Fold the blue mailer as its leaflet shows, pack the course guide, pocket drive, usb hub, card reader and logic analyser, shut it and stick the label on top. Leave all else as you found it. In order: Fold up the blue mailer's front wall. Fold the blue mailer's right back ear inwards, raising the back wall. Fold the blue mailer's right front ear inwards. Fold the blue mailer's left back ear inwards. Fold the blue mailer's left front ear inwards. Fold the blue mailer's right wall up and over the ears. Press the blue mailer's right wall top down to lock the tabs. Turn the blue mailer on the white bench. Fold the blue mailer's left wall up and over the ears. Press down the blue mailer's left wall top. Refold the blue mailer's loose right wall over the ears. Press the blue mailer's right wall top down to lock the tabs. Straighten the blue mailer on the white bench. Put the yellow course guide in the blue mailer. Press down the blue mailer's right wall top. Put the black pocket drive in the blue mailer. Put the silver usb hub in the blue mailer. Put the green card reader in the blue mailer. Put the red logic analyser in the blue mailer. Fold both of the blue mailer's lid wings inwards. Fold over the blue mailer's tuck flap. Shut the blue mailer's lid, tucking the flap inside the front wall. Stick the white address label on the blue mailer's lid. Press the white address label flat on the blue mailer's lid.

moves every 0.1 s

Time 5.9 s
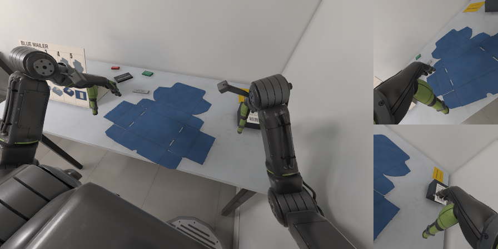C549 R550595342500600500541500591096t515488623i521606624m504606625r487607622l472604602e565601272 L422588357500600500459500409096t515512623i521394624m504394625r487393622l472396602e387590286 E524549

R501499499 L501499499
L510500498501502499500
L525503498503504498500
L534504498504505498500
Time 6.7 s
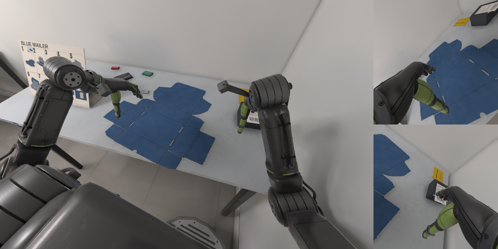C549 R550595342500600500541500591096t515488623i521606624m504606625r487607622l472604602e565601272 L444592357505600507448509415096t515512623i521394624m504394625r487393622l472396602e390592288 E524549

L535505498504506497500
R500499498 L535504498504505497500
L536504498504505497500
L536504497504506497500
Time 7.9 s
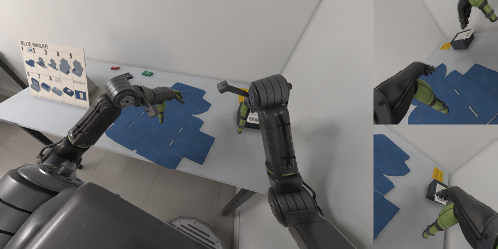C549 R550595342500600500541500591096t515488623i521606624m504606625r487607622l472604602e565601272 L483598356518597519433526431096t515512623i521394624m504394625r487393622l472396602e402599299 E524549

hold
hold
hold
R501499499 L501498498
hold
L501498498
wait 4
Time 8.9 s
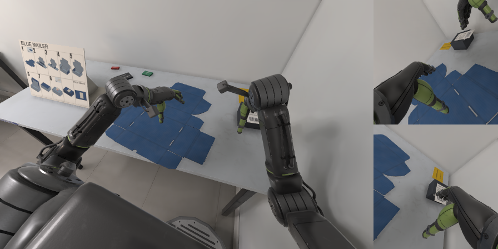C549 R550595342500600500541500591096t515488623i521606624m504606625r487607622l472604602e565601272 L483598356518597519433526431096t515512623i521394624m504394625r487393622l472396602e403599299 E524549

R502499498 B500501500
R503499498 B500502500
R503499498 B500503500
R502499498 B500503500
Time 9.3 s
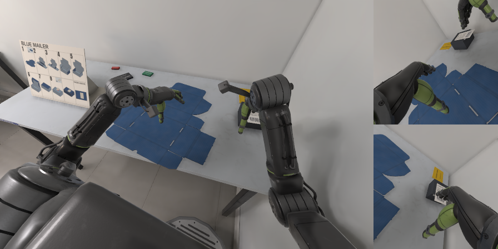C549 R551595341500600500541500591096t515488623i521606624m504606625r487607622l472604602e565601272 L483598356518597519433526431096t515512623i521394624m504394625r487393622l472396602e403599299 E524549

R503499497 B500504499
R505499497 B500505499
R506499497 B500506499
R506499497 B500506500
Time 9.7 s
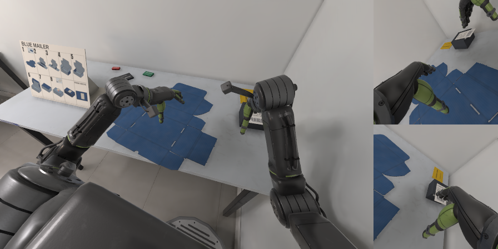C549 R553595341500600500541500591096t515488623i521606624m504606625r487607622l472604602e566601272 L483598356518597519433526431096t515512623i521394624m504394625r487393622l472396602e403599299 E524549

R506499496 B499506500
R507499495 B499507499
R508499495 B500508499
R508499496 B500509499
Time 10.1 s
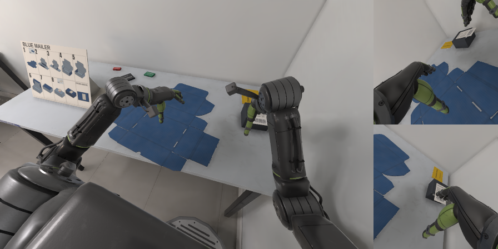C549 R555595340500600500541500591096t515488623i521606624m504606625r487607622l472604602e568602271 L483598356518597519433526431096t515512623i521394624m504394625r487393622l472396602e403599299 E524549

R508499496500499500500 B500510499
R509499495 B500510499
R510499495 B500510499
R511499495 B499511499
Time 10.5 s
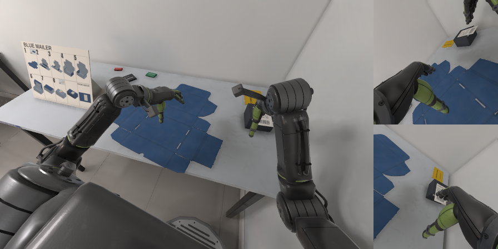C549 R559595338500600500540500591096t515488623i521606624m504606625r487607622l472604602e571602269 L483598356518597519433526431096t515512623i521394624m504394625r487393622l472396602e403599298 E524549

R511499494 B499512499
R511499494 B499512499
R511499494 B500513499
R513499494 B500513498
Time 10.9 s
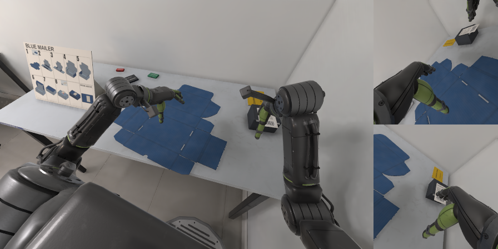C549 R564595336500600500540500591096t515488623i521606624m504606625r487607622l472604602e573603267 L483598356518597519433526431096t515512623i521394624m504394625r487393622l472396602e403599299 E524549

R513499495 B500514498
R513499494 B499514499
R513499493500499500500 B499515499
R513499493 B500515499
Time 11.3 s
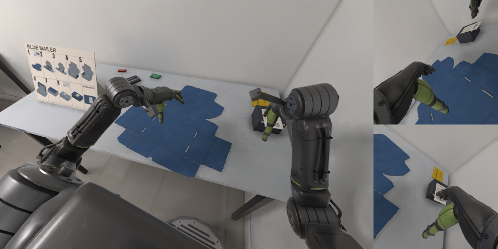C549 R569595334500600500540500592096t515488623i521606624m504606625r487607622l472604602e576604265 L483598356518597519433526431096t515512623i521394624m504394625r487393622l472396602e403599298 E524549

R514499494 B500515498
R514499494 B500515498
R515499493 B499516498
R515499493 B499517499
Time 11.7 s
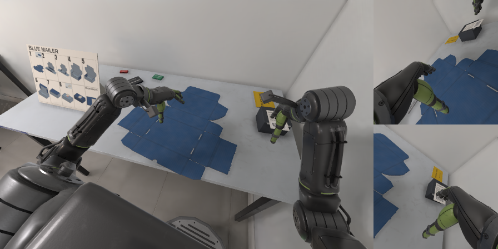C549 R575595332500600500540500592096t515488623i521606624m504606625r487607622l472604602e580604263 L483598356518597519433526431096t515512623i521394624m504394625r487393622l472396602e403599298 E524549

R515499493 B499517499
R515499493 B500517498
R516499493500499500500 B500517498
R516499493 B500517498
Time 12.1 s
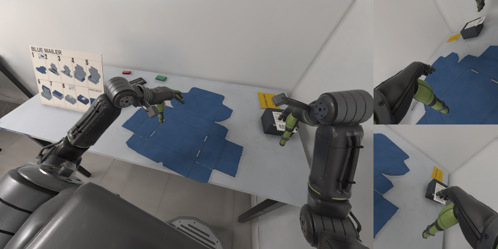C549 R582595329500600500539500592096t515488623i521606624m504606625r487607622l472604602e583605260 L483598356518597519433526431096t515512623i521394624m504394625r487393622l472396602e403599298 E524549

R516499493 B499517498
R516499493 B499518498
R516499492 B499518499
R516499493 B500518499
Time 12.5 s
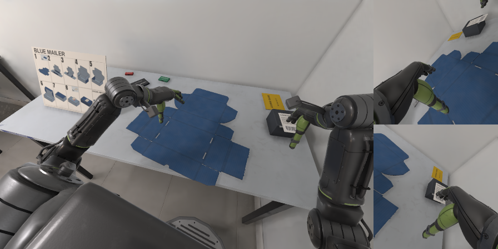C549 R589595327500600500539500592096t515488623i521606624m504606625r487607622l472604602e587605257 L483598356518597519433526431096t515512623i521394624m504394625r487393622l472396602e403599299 E524549

R516499493 B500518498
R517500493 B499518498
R516499493500499500500 B499517498
R516499492 B499517498
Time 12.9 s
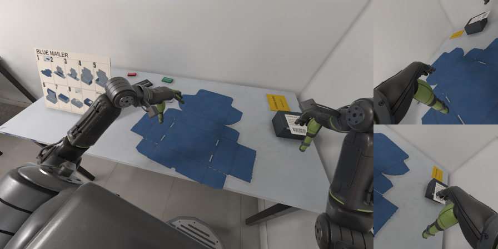C549 R595595324500600500538500593096t515488623i521606624m504606625r487607622l472604602e590605255 L483598356518597519433526431096t515512623i521394624m504394625r487393622l472396602e403599298 E524549

R517499492 B500518498
R516499493 B500518498
R515499494 B499518498
R515499494 B499517499
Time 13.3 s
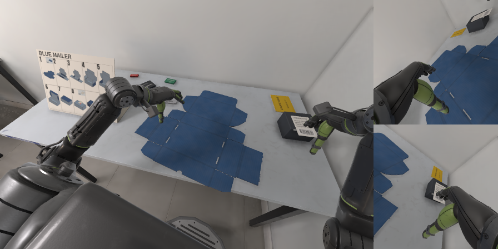C549 R602595321500600499538500593096t515488623i521606624m504606625r487607622l472604602e593605252 L483598356518597519433526431096t515512623i521394624m504394625r487393622l472396602e403599298 E524549

R515499492 B499517499
R516499493 B500517498
R516500494 B500517498
R515499494501499500500 B500516498
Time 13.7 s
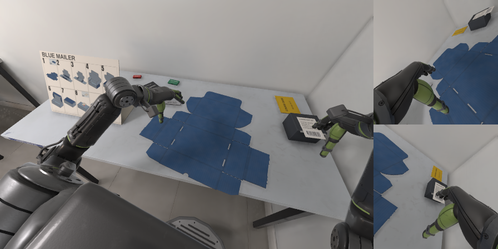C549 R609595319500600500538500593096t515488623i521606624m504606625r487607622l472604602e596604249 L483598356518597519433526431096t515512623i521394624m504394625r487393622l472396602e403599299 E524549

R514499494 B499516499
R514499493 B499516499
R514499493 B499516499
R514499494 B500515498
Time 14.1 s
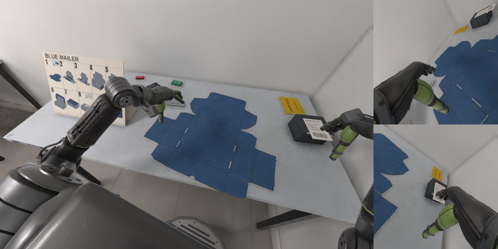C549 R615595317500600500537500593096t515488623i521606624m504606625r487607622l472604602e598604247 L483598356518597519433526431096t515512623i521394624m504394625r487393622l472396602e403599299 E524549

R513499495 B500515498
R513499495 B500514498
R512499495500499500500 B499514499
R512499494 B499513499
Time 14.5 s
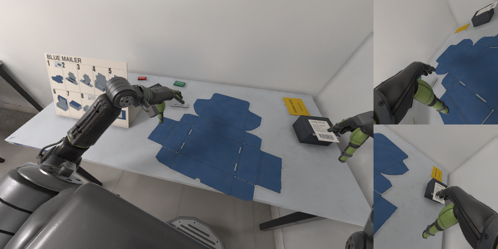C549 R620595315500600500536500593096t515488623i521606624m504606625r487607622l472604602e600603244 L483598356518597519433526431096t515512623i521394624m504394625r487393622l472396602e403599299 E524549

R512499494 B499513499
R511499495 B500512498
R510499496 B500512499
R510499496 B500511499
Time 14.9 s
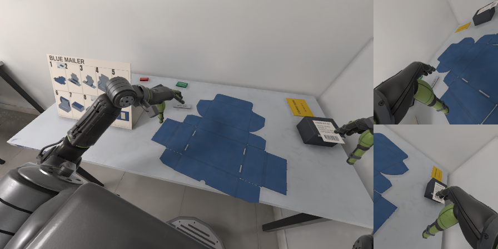C549 R625595314500600500536500593096t515488623i521606624m504606625r487607622l472604602e602602243 L483598356518597519433526431096t515512623i521394624m504394625r487393622l472396602e403599299 E524549

R510499496 B500511499
R509499495 B500510499
R508499495 B499510499
R507499496 B499509499
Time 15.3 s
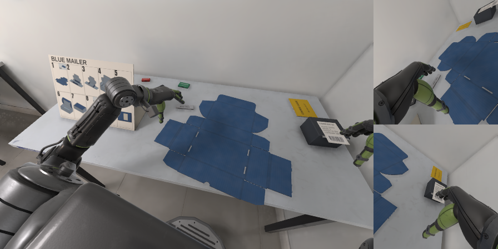C549 R628595312500600500536500593096t515488623i521606624m504606625r487607622l472604602e603601242 L483598356518597519433526431096t515512623i521394624m504394625r487393622l472396602e402599299 E524549

R507499496 B500508499
R507499497 B500507499
R507499498 B500507499
R506499497 B500506500
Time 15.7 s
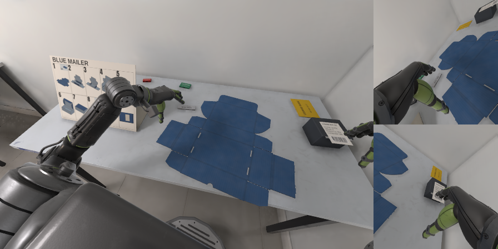C549 R631595311500600500536500593096t515488623i521606624m504606625r487607622l472604602e604601241 L483598356518597519433526431096t515512623i521394624m504394625r487393622l472396602e402599299 E524549

R504499497 B500505500
R504499497500499500500 B500505500
R504499498 B500505499
R503499498 L500499499 B500504499
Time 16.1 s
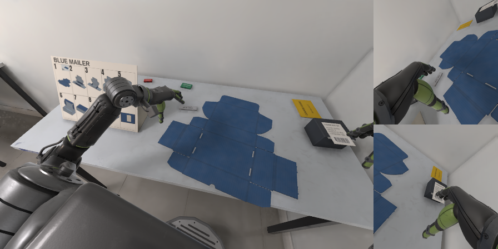C549 R633595311500600500535500594096t515488623i521606624m504606625r487607622l472604602e605600240 L483598356518597519433526431096t515512623i521394624m504394625r487393622l472396602e402599299 E524549

hold
R501499498 B499501500
R502499498
B500501500
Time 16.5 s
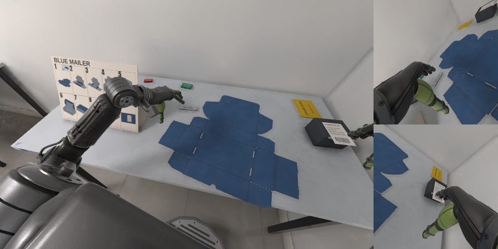C549 R634595310500600500535500594096t515488623i521606624m504606625r487607622l472604602e605600240 L483598356518597519433526431096t515512623i521394624m504394625r487393622l472396602e402599299 E524549

hold
hold
hold
hold
hold
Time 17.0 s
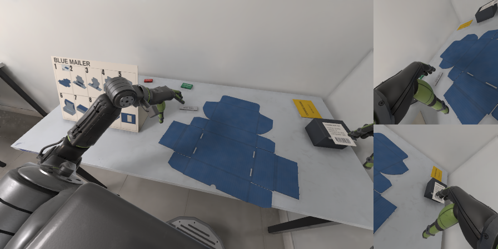C549 R634595310500600500535500594096t515488623i521606624m504606625r487607622l472604602e605600240 L483598356518597519433526431096t515512623i521394624m504394625r487393622l472396602e402599299 E524549

E493502
E470507
E440514
E417519
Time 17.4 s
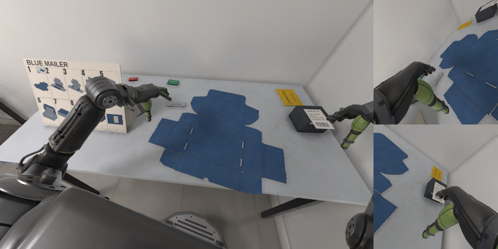C551 R621594330500600500521500598096t515488623i521606624m504606625r487607622l472604602e603599256 L465597353515597521444526422096t515512623i521394624m504394625r487393622l472396602e393598285 E516551

E414520
E434516
hold
hold
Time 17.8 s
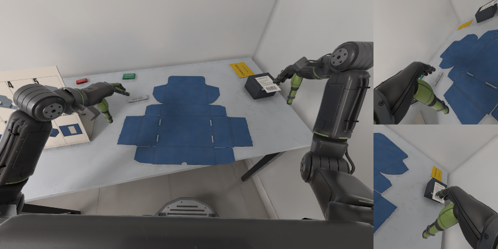C554 R590593360500600500494500600096t515488623i521606624m504606625r487607622l472604602e593598284 L434596341509597525467526409096t515512623i521394624m504394625r487393622l472396602e383597256 E501555

hold
hold
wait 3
R500496499 L500496499
R500489499e500491500 L500490499e500491501
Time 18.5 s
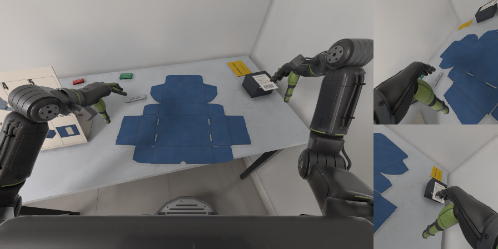C554 R589593361500600500493500600096t515488623i521606624m504606625r487607622l472604602e592598286 L433596340509597525467526409096t515512623i521394624m504394625r487393622l472396602e383597255 E500555

R500481499e500482500 L500481499e500482500
R500474499e500476501 L500474499e500476501
R500474499e500476502 L500473499e500476503
R500475499e500477501 L500475499e500478502
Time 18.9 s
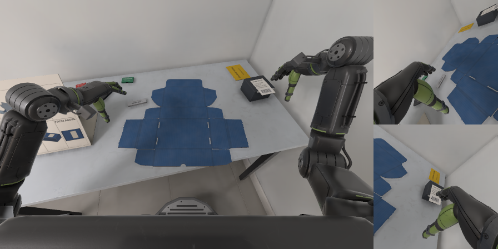C554 R589592361500600500493500600096t515488623i521606624m504606625r487607622l472604602e592598286 L433594340509597525467526409096t515512623i521394624m504394625r487393622l472396602e383596256 E500555

R500477499e500478500 L500477499e500478501
R500481499e500480499 L500481499e501480498
R500488499e499486497 L500488499e501485496
L500496499
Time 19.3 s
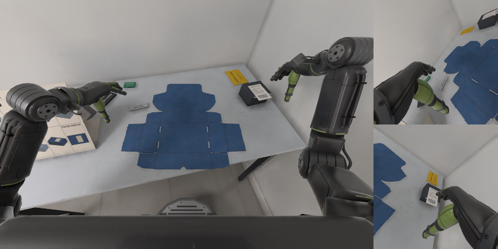C554 R589593361500600500493500600096t515488623i521606624m504606625r487607622l472604602e592598285 L433596340509597525467526409096t515512623i521394624m504394625r487393622l472396602e383597255 E500555

hold
hold
hold
hold
Rm500499500
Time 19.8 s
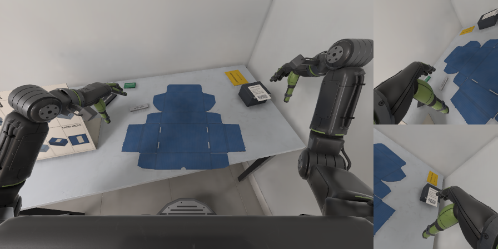C554 R589593361500600500493500600096t515488623i521606624m504606625r487607622l472604602e592598285 L433596340509597525467526409096t515512623i521394624m504394625r487393622l472396602e383597255 E500555

R501499499i498500500m500485500r500492501l500499501
Ri496500500m500453485r500462496l502480507
Ri495500500m501446465r502438471l505448498
Rm502461454r502448450l507439471
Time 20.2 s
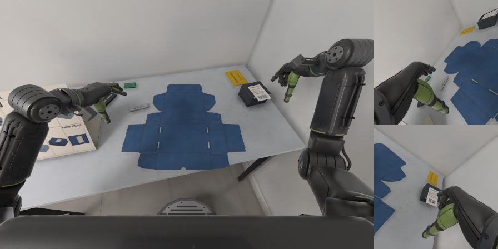C554 R589593361500600500493500600076t515488623i517605624m505552599r488551604l475563606e592598285 L433596340509597525467526409096t515512623i521394624m504394625r487393622l472396602e383597255 E500555

Ri498500500m502484466r503476452l505461452
Rl502488465
Rl500501484
hold
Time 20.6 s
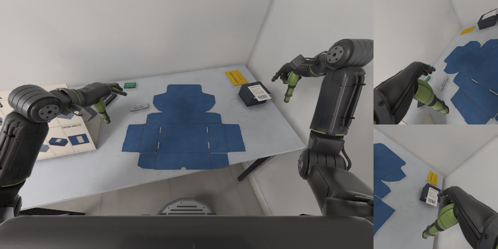C554 R589593361500600500493500600072t515488623i515605624m506544575r490540567l479539562e592598285 L433596340509597525467526409096t515512623i521394624m504394625r487393622l472396602e383597255 E500555

R493504493t500511501i500489501m500500499l500501497 L505504499500503501500t500489501i500511501m500512500r500512500l500509504
R480514482500499500500 L513512499499507502500
R471521474500498500500t500512500i500487499 L519518499498510502500t500487501i500513500m500512500r500511500l500506503
R468523472t500510496i500487488 L520520499497512502500t500495501i500501500m500501500r500505500l500504502
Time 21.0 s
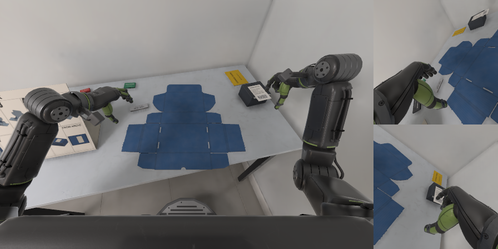C554 R580600354500600500492500600051t515501624i515590624m506544574r490540566l478539560e590605280 L439602340509597521457523413076t515499625i521408625m504407625r488406622l472404606e384598256 E500555

R469524472500499500500t500512490i500486483 L520521500497512502500t500481500i500509501m500505500r500505500l501505502
R469525472500498500500t501512484i501489486 L520521500498512502500t500495500i500504500m500502500
R469525472t501510487i501492494 L521521500498511502500t501483499i500511500m500506500
R468524472499498500500t500508492i500497498 L521520500498511503500t500507499i500498499m500502500
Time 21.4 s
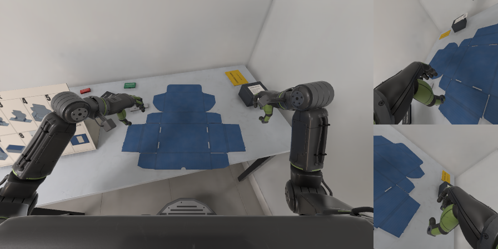C554 R567611342500600501490499600028t516516608i516574608m506544574r490540566l478539560e584614268 L448612340508598516442518421056t516485625i521416626m504411625r488410622l473409608e387600259 E500555

R468523472t500503497i501497499 L521521500498512503500
R468523472500498501500t500502499i500499500 L520520500497512502500m500499500
R467524471500498501500t500503499i500496499m500500499r500501499l501500499 L520520500497511502500i500498500
R469524471500498500500t500502500i500499500m499500500r500501500l501500500 L520520500498511502500
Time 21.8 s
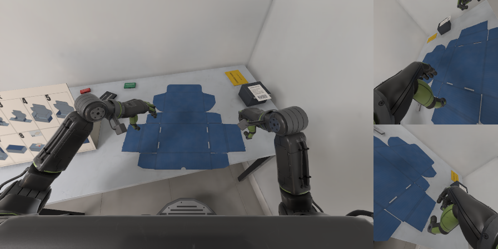C554 R553621330500600500487500599022t516520606i517572607m506544574r490540566l479539559e579621254 L456621340507599510428512431069t515495624i521411625m504411625r488410622l473409608e392603264 E500555

R470524471t500503499i500496499m500500499r500500499l500500499 L520521499498512502500
R470524472499498500500t501501500i500501501m500500501r499500500l500499500 L520520500498512503500
R470524472 L520521500498511503500
R470525472500499500500t500499501 L520521501498511502500
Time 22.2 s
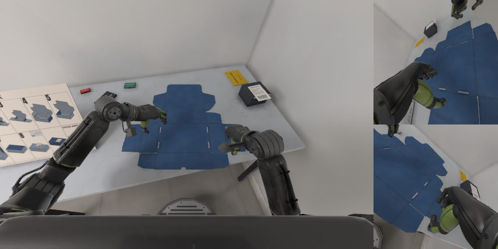C554 R540632318500600500485500599021t517522606i517572608m506544574r490540566l479539559e573625240 L465631341504600506417507445069t515495624i521411625m504411625r488410622l473409608e397605269 E500555

R469525472500498500500e483502461 L520522500497512502500
R468524472e486500465 L520521500498512502500
R468523472500498501500e497497471 L521521499498511502500
R469524472r501500500e502496475 L521521500498511503500
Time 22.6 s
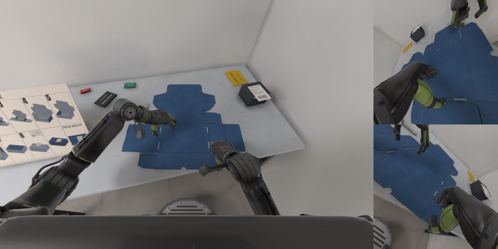C554 R526643307500600500483500599022t517521607i517572608m506544575r490540566l479539559e569625225 L473640341502600501408502460069t515495624i521411625m504411625r488410622l473409608e404607274 E500555

R477518478500499500500 L517516500498509502500
R489508489 L509507500
L502501499500501500500
R500500499
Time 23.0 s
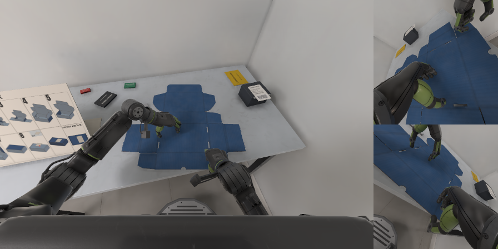C554 R522646303500600500482500598022t517521607i517572608m506544575r491540566l479539559e568624220 L476644341500600500406500466069t515495624i521411625m504411625r488410622l473409608e408608277 E500555

hold
R501499499
hold
L500499500
R501498499
hold
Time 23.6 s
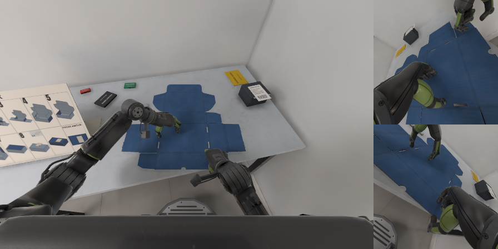C554 R522646302500600500482500598022t517521607i517572608m506544575r491540566l479539559e568624220 L476644341500600500406500466069t515495624i521411625m504411625r488410622l473409608e408608277 E500555

hold
hold
R501505500504500501500 L500503499
R501510499508500502500 L500507499
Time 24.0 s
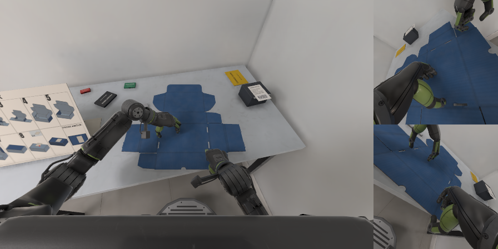C554 R522648303499600503482497598022t517521607i517572608m506544575r491540566l479539559e569623219 L476645341500600500406500466069t515495624i521411625m504411625r488410622l473409608e408608277 E500555

R501513498509500502500 L500509499
R501513498510500502500 L500508499
R502513499510500501500 L500506499
R502512499509500501500 L500503499
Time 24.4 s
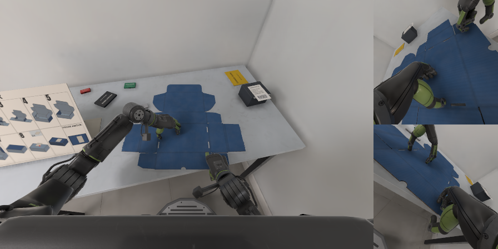C554 R522653303497599516482484597022t517521607i517572608m506544575r491540566l479539559e573619211 L476648341500600500406501466069t515495624i521411625m504411625r488410622l473409608e408609276 E500555

R500507501506500501500 L500502499
R500504503 L500503499
R500503505
R500502507i499502502
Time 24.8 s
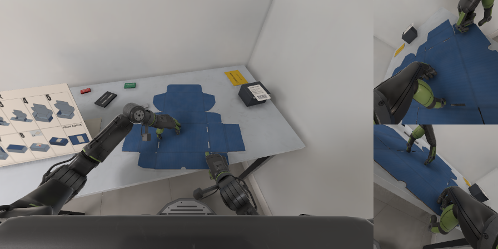C554 R522654305496598522482478596020t517521607i517570606m506544575r491540566l479539559e573619209 L476648342501600501406501465069t515495624i521411625m504411625r488410622l473409608e408609276 E500555

R500502507i499504503
R500502507
Ri499505503 Lt500501500
Ri499505503
Rt500501499i499505503 Lt500501501
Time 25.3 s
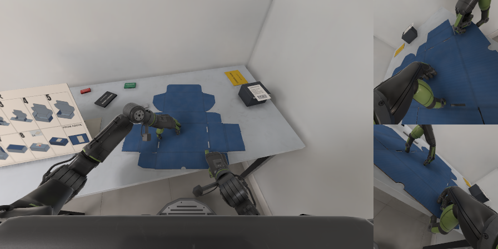C554 R522654307496598522482478596022t517521607i517571606m506544575r491540566l479539559e573620211 L476648342501600501406501465069t515495624i521411625m504411625r488410622l473409608e408609276 E500555

Ri499506503
R501502501500500500500i499505503 Lt501501501
R502502500505500501500i499505503 Lt501501500
R503501498510500502500i499504503 Lt501502500i500501500
